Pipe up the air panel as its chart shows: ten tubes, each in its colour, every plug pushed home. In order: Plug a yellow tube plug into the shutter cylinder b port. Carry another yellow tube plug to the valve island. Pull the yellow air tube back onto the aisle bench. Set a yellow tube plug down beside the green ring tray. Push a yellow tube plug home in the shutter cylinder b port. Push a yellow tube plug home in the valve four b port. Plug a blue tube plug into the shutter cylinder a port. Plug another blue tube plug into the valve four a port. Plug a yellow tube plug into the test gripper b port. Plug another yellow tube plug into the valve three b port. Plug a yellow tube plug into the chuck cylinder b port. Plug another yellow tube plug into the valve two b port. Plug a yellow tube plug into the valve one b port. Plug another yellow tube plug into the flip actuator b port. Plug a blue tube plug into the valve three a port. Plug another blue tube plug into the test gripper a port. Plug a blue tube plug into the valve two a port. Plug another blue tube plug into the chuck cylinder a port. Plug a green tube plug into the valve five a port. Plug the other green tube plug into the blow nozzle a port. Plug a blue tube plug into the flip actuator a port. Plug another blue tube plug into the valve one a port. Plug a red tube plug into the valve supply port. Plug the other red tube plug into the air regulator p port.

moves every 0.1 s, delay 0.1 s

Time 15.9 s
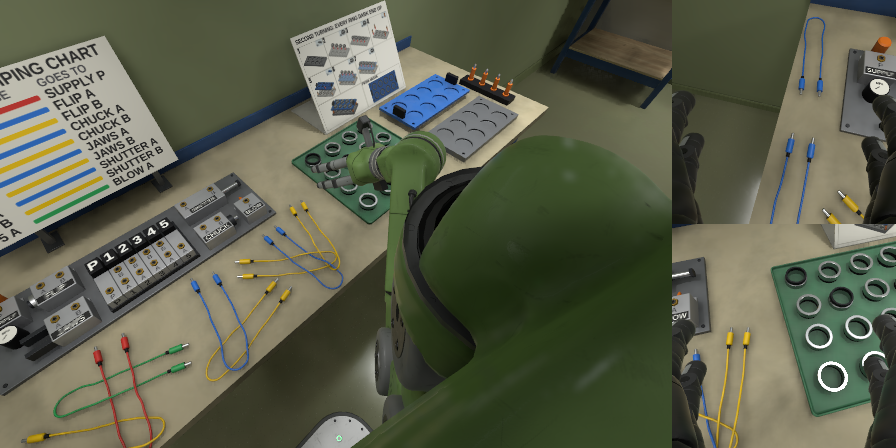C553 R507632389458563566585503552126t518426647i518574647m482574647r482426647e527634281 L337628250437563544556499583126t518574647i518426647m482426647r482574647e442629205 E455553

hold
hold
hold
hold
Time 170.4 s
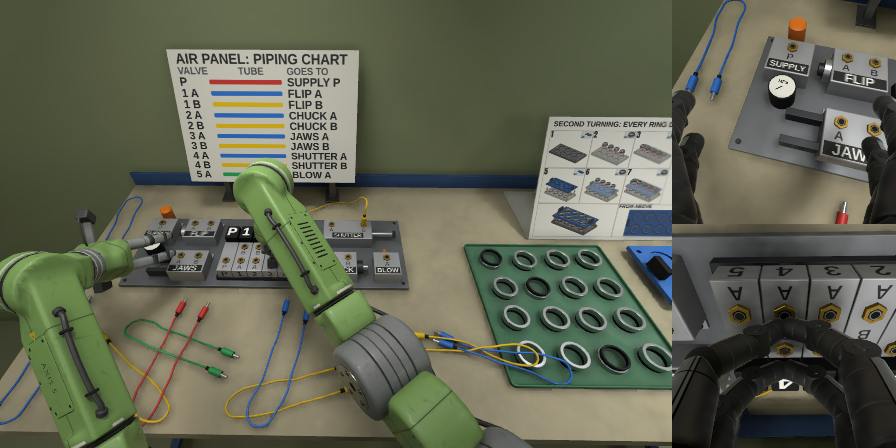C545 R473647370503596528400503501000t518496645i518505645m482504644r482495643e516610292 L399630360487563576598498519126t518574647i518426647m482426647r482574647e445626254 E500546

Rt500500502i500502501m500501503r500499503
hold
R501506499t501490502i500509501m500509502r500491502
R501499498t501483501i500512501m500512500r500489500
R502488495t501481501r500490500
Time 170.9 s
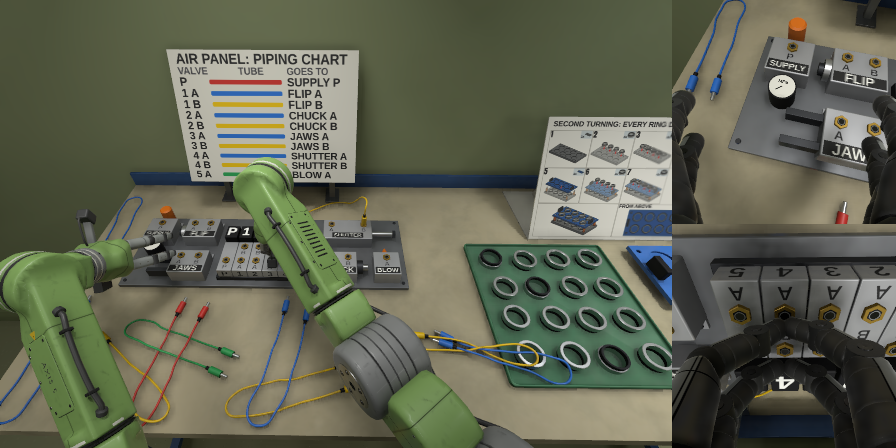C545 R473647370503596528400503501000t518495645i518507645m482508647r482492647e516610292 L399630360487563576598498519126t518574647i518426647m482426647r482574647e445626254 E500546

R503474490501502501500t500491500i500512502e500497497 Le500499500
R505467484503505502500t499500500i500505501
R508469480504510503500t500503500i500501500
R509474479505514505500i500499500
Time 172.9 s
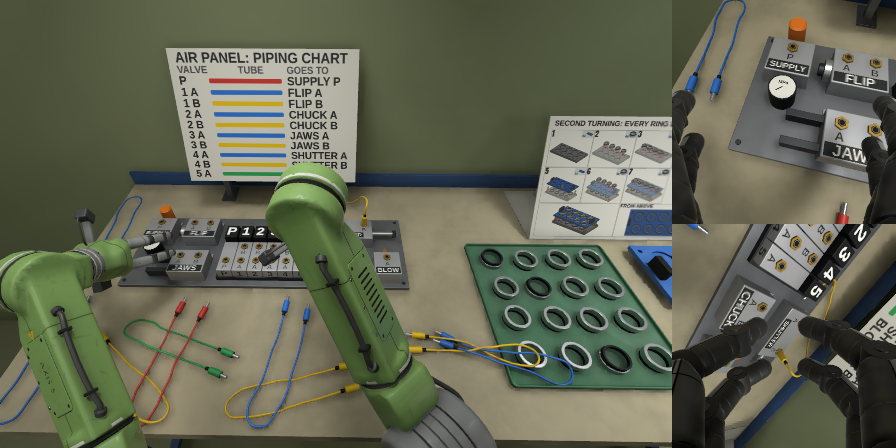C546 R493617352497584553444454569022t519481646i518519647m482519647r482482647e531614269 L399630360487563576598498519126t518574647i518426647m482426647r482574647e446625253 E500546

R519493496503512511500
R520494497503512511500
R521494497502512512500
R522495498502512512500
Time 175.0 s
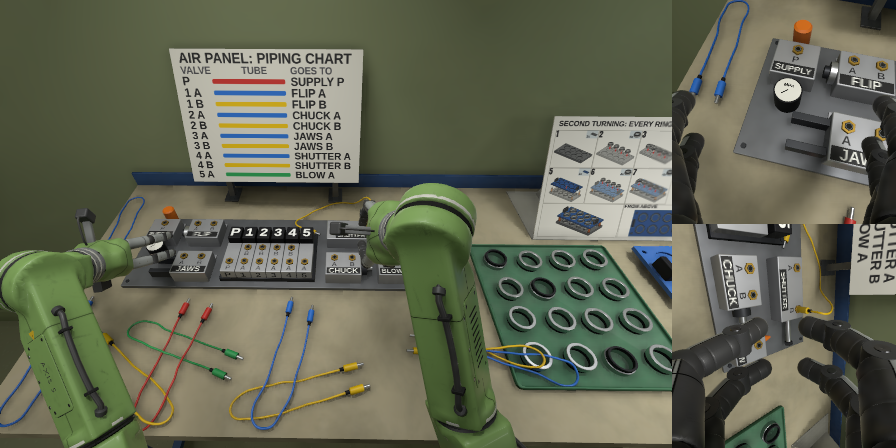C546 R518612350485576563504436577022t519481646i518519647m482519647r482482647e546619257 L399630360487563576598498519126t518574647i518426647m482426647r482574647e445626253 E500546

R513499496 B504512500
R514499496 B503514500
R515500495 B504515500
R515499494 B504515500
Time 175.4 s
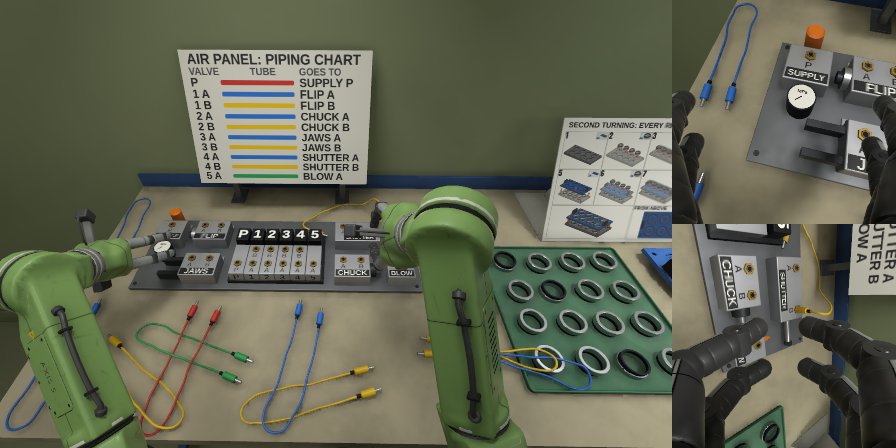C546 R523612348485576563504436577022t519481646i518519647m482519647r482482647e547620255 L399630360487563576598498519126t518574647i518426647m482426647r482574647e445626253 E500546

R516499494 B505515500
R517500495 B504516500
R517500495 B505517500
R516500495 B505517500
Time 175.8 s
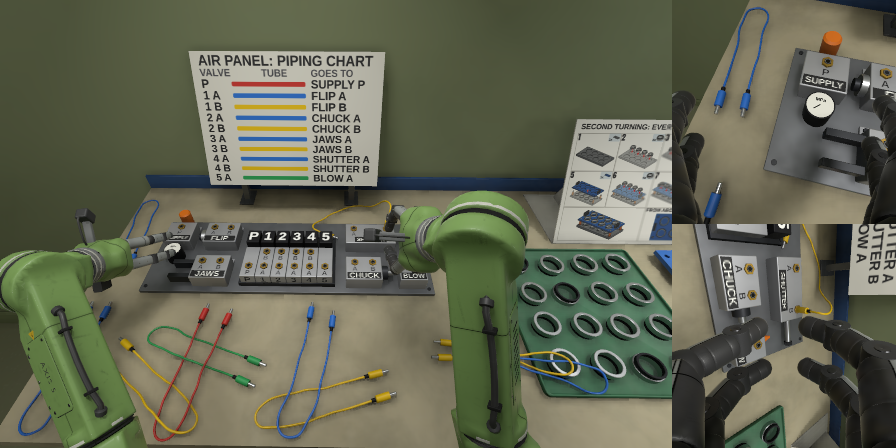C546 R530612347485576564504436577022t519481646i518519647m482519647r482482647e549620252 L399630360487563576598498519126t518574647i518426647m482426647r482574647e445626253 E500546

R516499494 B505516500
R516500494 B504515500
R515500494 B504515500
R515500495 B504514500
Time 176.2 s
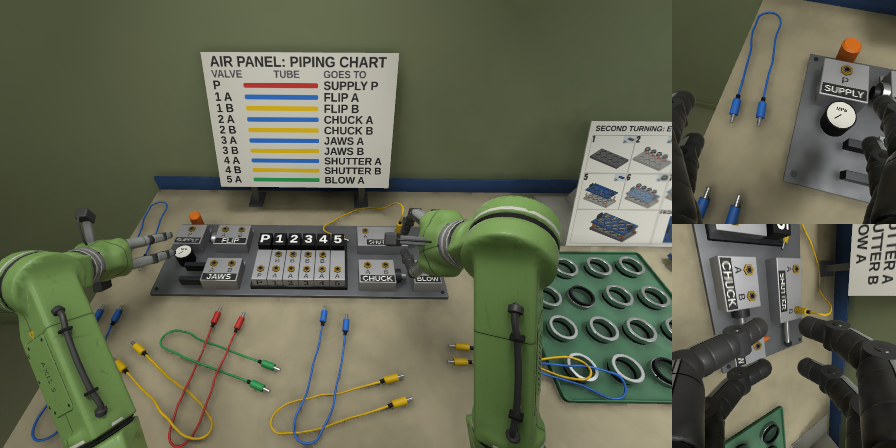C546 R537612344485576563504436577022t519481646i518519647m482519647r482482647e550621249 L399630360487563576598498519126t518574647i518426647m482426647r482574647e445626253 E500546

R513499496 B503513500
R512499496 B503511500
R511499495 B503510500
R509499496 B503509500
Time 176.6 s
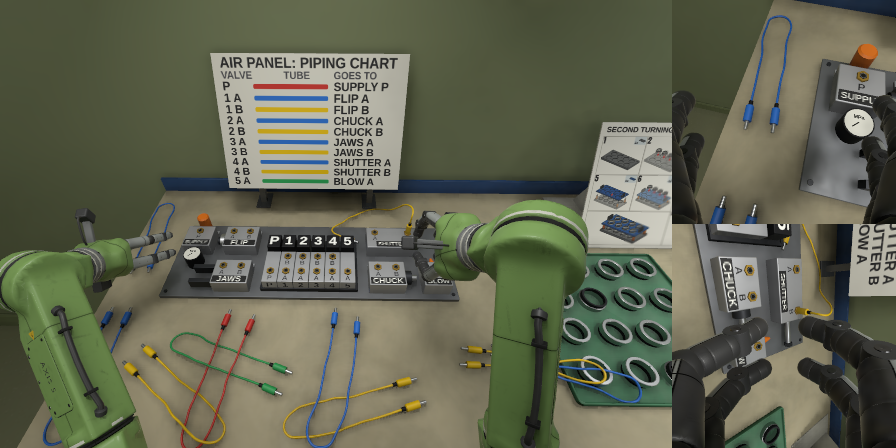C546 R541612343485576563504436577022t519481646i518519647m482519647r482482647e551620248 L399630360487563576598498519126t518574647i518426647m482426647r482574647e445626253 E500546

R508500497 B502507500
R506500498 B501506500
R505500498 B501504500
hold
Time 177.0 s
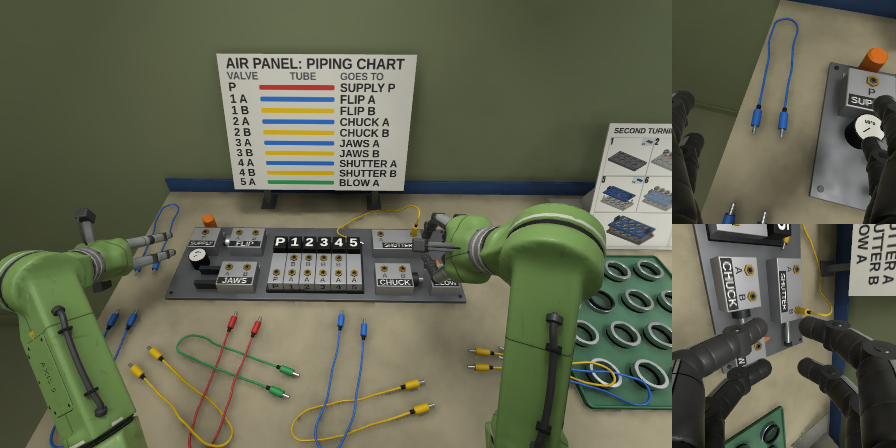C546 R544612342485576563504436577022t519481646i518519647m482519647r482482647e551620247 L399630360487563576598498519126t518574647i518426647m482426647r482574647e446626253 E500546

hold
hold
hold
hold
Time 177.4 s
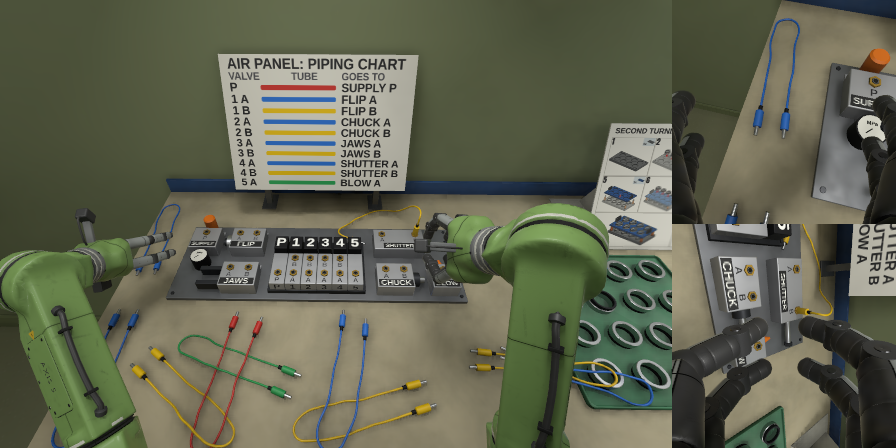C546 R545612342485576563504436577022t519481646i518519647m482519647r482482647e551620247 L399630360487563576598498519126t518574647i518426647m482426647r482574647e445626253 E500546

hold
R497502504500498498500e500502508
R495505510499495495500
R492508517498491493500
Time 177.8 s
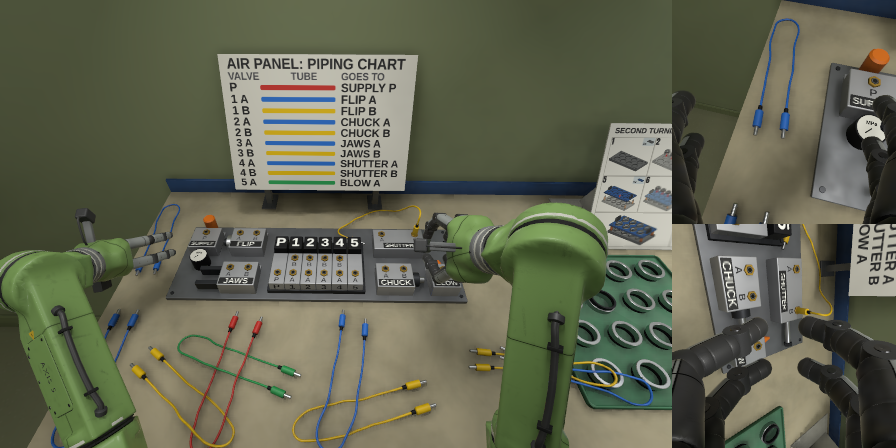C545 R545612343486576563503437577022t519481646i518519647m482519647r482482647e551620248 L399630360487563576598498519126t518574647i518426647m482426647r482574647e445625254 E500546

R490509522498489491500
R488511525498487490500
R488511525498486490500
R488510524498486491500
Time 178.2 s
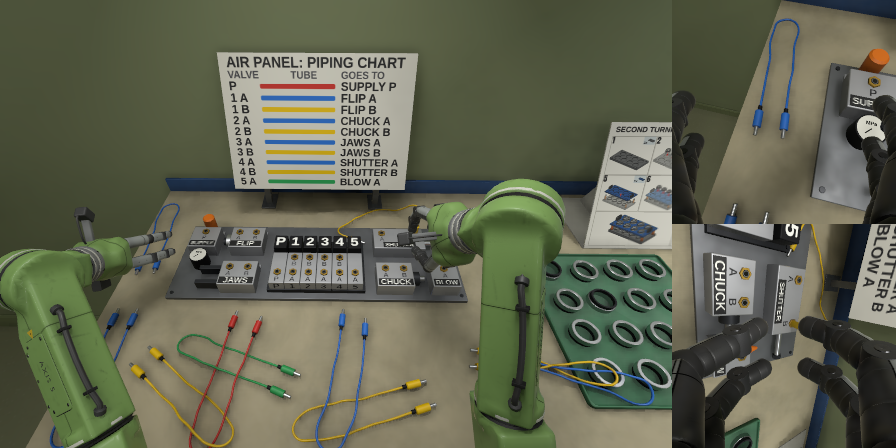C546 R540616352486580558484440578022t519481646i518519647m482519647r482482647e551619257 L399629360487563576598498519126t518574647i518426647m482426647r482574647e445625253 E500546

R489510522498486491500
R490509520498485491500
R490508517498485491500
R491507514497485491500
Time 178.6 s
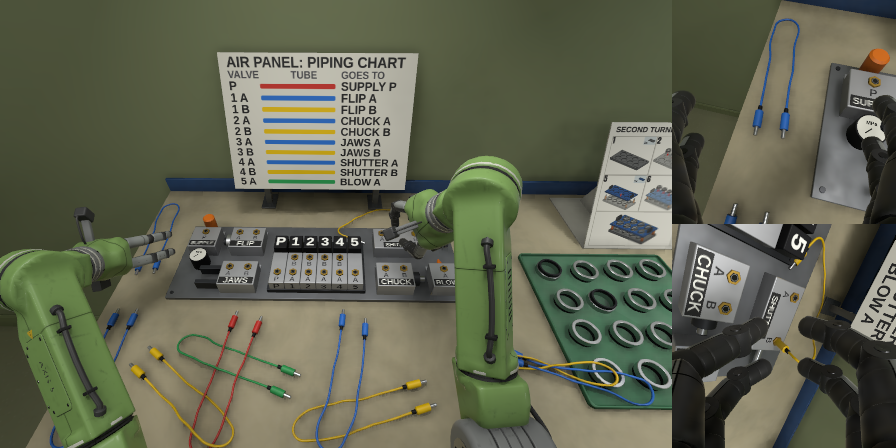C546 R535621361486584552460447575022t519481646i518519647m482518647r482482647e549618267 L399629360487563576598498519126t518574647i518426647m482426647r482574647e445625253 E500546

R491506512497485492500
R492504510498485492500
R493505509498485492500
R493504508497485493500
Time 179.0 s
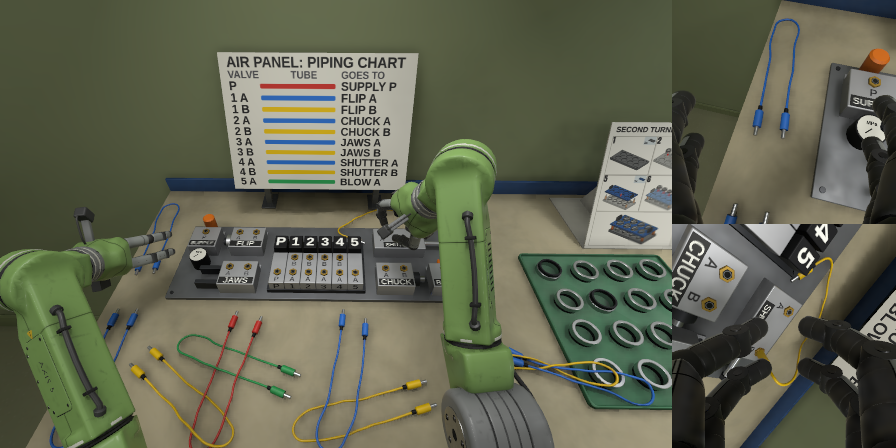C546 R531624366486588545438457566022t519481646i518519647m482518647r482482647e548615275 L399629360487563576598498519126t518574647i518426647m482426647r482574647e445625253 E500546

R493504508497485493500
R493503508497485493500
R492504508497484493500
R492503508497484494500
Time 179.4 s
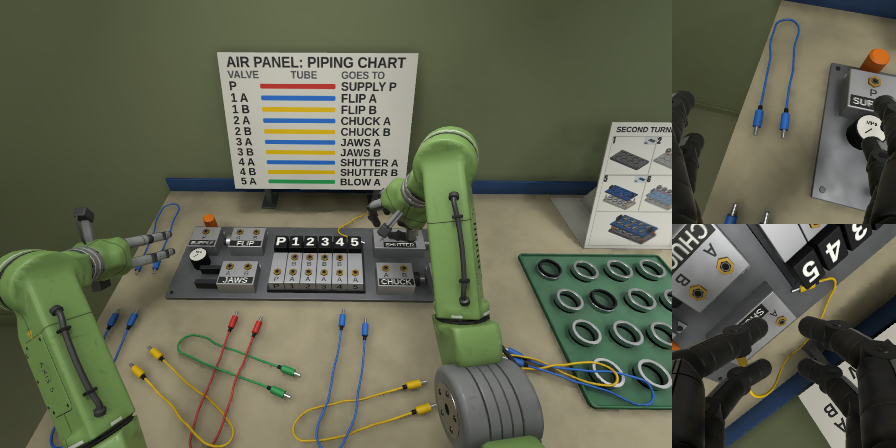C546 R528626370486592537421467552022t519481646i518519647m482518647r482482647e546612281 L399629360487563576598498519126t518574647i518426647m482426647r482574647e445625253 E500546

R493503507498484494500
R494503507498484494500
R494503506497484494500
R494503506497485494500
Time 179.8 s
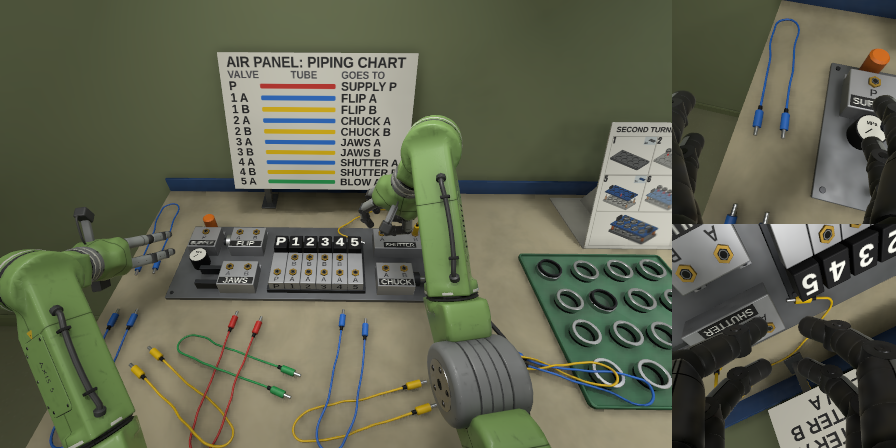C546 R525628373487594530408477533022t519481646i518519647m482518647r482482647e545609287 L399629359487563576598498519126t518574647i518426647m482426647r482574647e445625253 E500546

R494503506498484494500
R494503506498484495500
R494502505497484495500
R494502504497484495500
